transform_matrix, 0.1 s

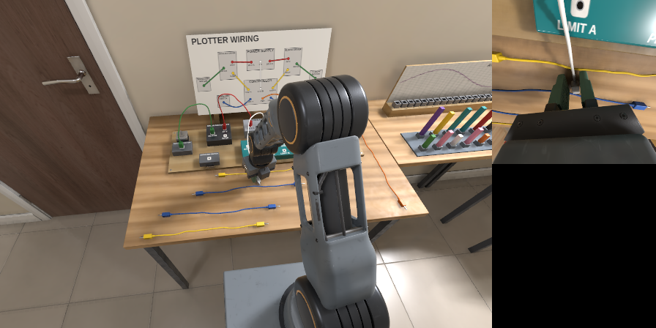R 492 66 23, 13 4 -99, 30 -95 0, 21. Base. Head -7 52. Camera 15 158 693, 62 -7 -78, -11 -99 0
matrix: 0.945 0.300 0.131 0.492 0.297 -0.954 0.040 0.066 0.137 0.001 -0.991 0.023; gripper: 0.021
base: 0.000 0.000 0.000
head: -0.114 0.899

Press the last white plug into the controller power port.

matrix: 0.945 0.300 0.132 0.492 0.297 -0.954 0.040 0.066 0.138 0.002 -0.990 0.023; gripper: 0.000
